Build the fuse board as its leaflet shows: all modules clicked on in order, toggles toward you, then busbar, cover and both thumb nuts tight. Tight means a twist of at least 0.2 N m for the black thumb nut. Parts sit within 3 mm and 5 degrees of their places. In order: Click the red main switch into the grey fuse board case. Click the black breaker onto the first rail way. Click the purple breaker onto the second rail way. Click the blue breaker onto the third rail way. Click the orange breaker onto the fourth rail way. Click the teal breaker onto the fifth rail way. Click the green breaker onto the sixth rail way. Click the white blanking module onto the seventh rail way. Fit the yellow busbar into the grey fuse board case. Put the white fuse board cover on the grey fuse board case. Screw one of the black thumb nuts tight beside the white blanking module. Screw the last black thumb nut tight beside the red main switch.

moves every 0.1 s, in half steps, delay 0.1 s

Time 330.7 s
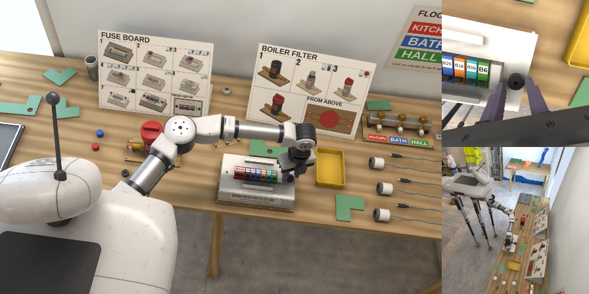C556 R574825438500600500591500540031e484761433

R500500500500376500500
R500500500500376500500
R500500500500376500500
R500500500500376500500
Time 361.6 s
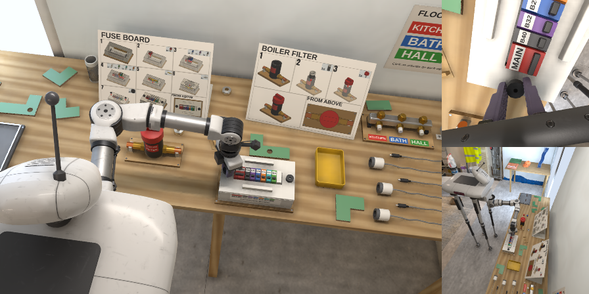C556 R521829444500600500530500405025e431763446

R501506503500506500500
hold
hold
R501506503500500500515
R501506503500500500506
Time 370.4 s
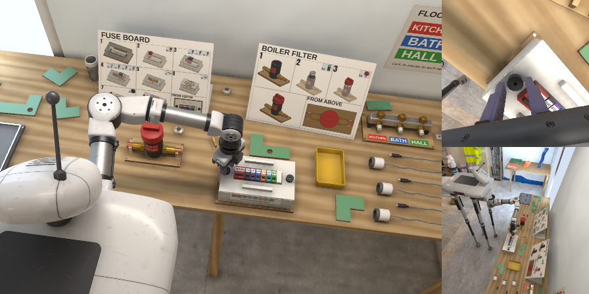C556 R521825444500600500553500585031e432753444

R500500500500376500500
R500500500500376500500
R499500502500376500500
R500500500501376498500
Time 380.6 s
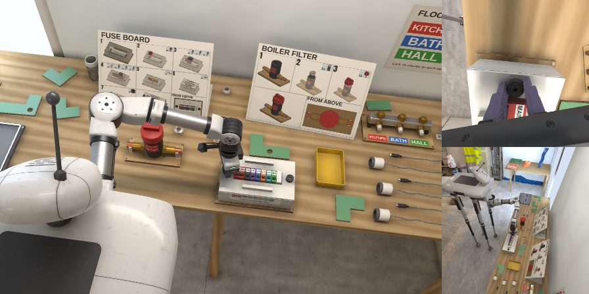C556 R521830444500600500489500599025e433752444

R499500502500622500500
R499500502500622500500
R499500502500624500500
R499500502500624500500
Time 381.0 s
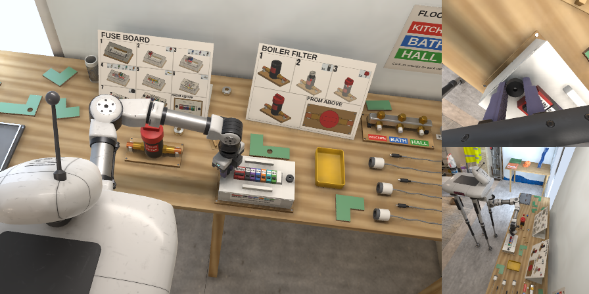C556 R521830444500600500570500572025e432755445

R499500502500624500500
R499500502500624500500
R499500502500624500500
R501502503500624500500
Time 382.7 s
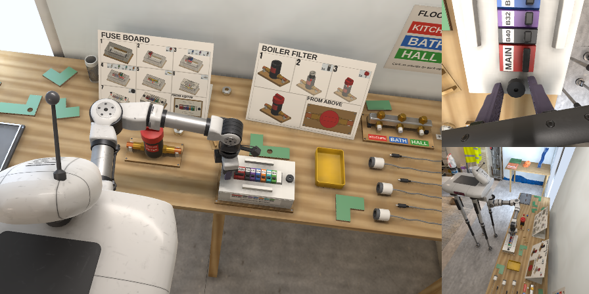C556 R521830444499600500514501401034e432761446

hold
R500498500500490500500
R500488500500450500500
R500478500500406500500
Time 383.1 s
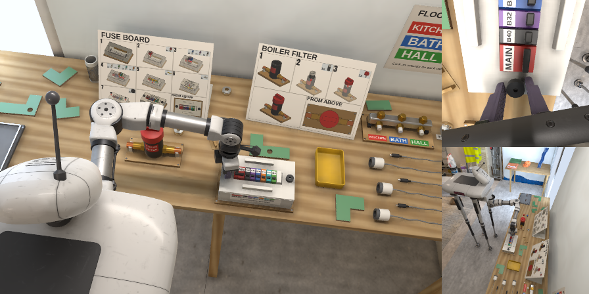C556 R521830444499600500520500402031e432761446

R500478500500382500500
R499484502501376498500
R499492502500376500500e496490498
R500498500500376500500e503494499
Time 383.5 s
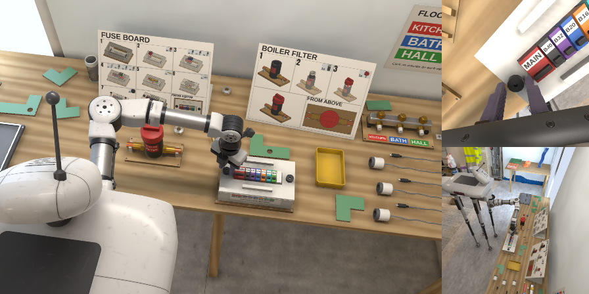C556 R521826444500600501586500449031e431757445

R501500498500378500500
R500500500500378500500
R500500500500376500500
R500500500500376500500
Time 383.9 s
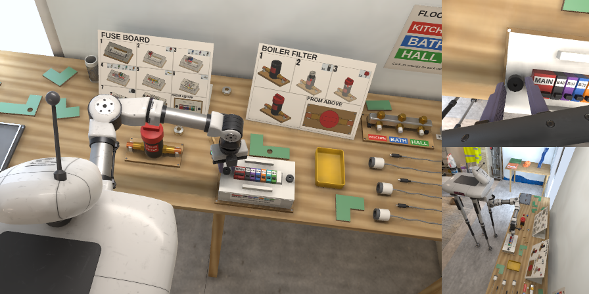C556 R521826444499600500594501534031e432755445

R500500500501376498500
R500500500501376498500
R500500500500376500500
R500500500500378500500
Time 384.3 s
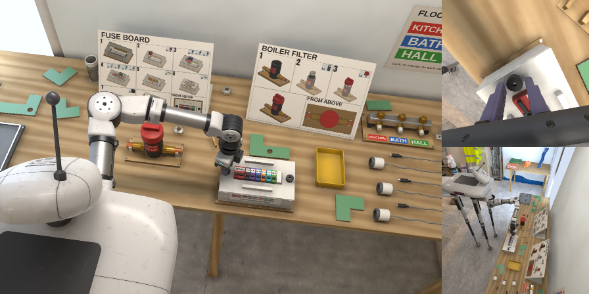C556 R521826444500600500533500594031e432751444

R500500500500378500500
R500500500500376500500
R498500499500376500500
R500500500500376500500
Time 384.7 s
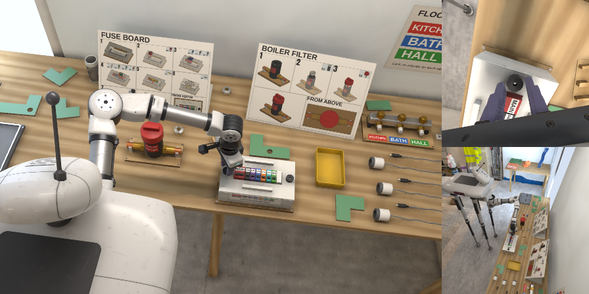C556 R521826445500600500448500585031e433747443

R500500500500376500500
R500500500500376500500
R500500500500378500500e500500500
R501500498500378500500
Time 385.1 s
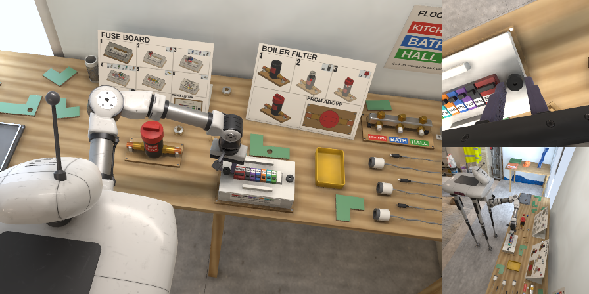C556 R521826445500600500401500514031e434742442

R500506500500376500500e503496499
R500510500502376501500
R500518500500376500500
R500522500500384500469
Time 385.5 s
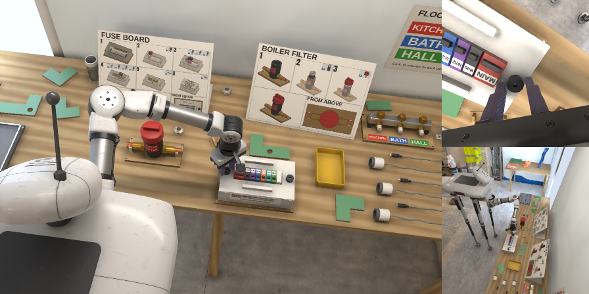C556 R521827444500600500427500432031e435741442

R500516500500426500500
R500506500500470500500
hold
R500500500
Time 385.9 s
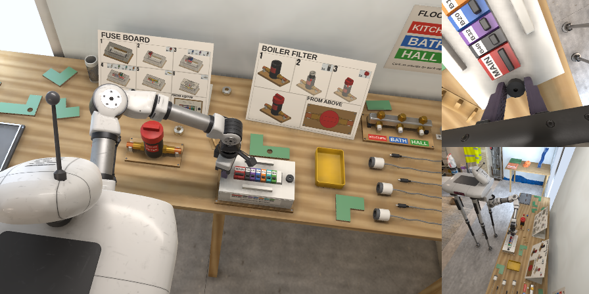C556 R521830444500600500463500407026e437739441

hold
R500500500500508500500
R500500500500544500500
R502502501500584500500
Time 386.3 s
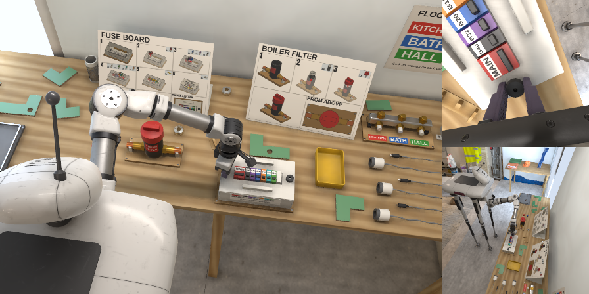C556 R521830444500600500459500409025e437739441

R502502501500606500500
R502502501500610500500
R500502500500610500500
R500502500500612500500
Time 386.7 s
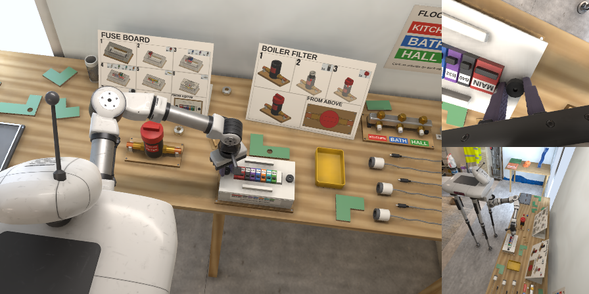C556 R521830444500600500408500461025e435743442

R500502500500612500500
R502502501500610500500
R500502500500610500500
R500502500500610500500
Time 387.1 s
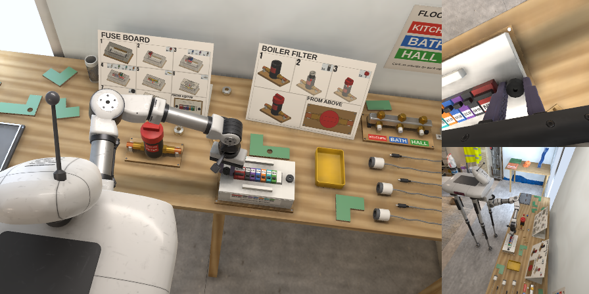C556 R521830444500600500407500538025e434747443

R500502500500610500500
R500500500500610500500
R500502500500610500500
R500502500500612500500
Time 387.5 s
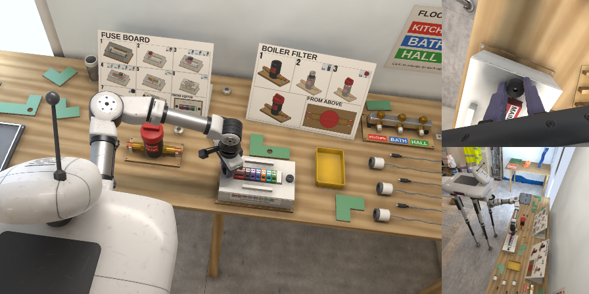C556 R521830444500600500461500592025e433751444

R502502501500612500500
R501502503500606500500
R499500502500568500500
R499500502500528500500
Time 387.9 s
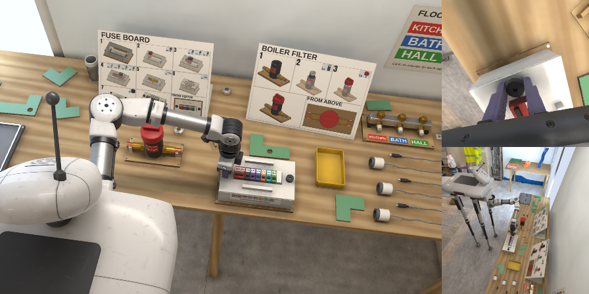C556 R521830444500600500534500594026e432754445

hold
hold
R501502503500538500500
R501502503500578500500
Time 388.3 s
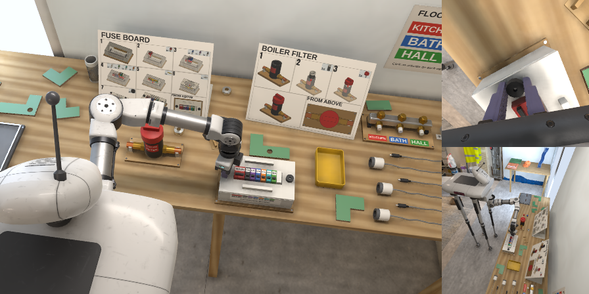C556 R521830444500600500541500591025e432755445

R501502503500598500500
R499500502500594500500
R499500502500560500500
R500500500500524500500
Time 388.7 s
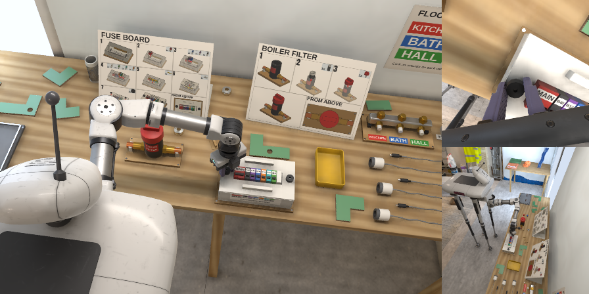C556 R521830444500600500587500550026e432756445

hold
hold
R502500501500502500515
R502500501500502500503
R502498501
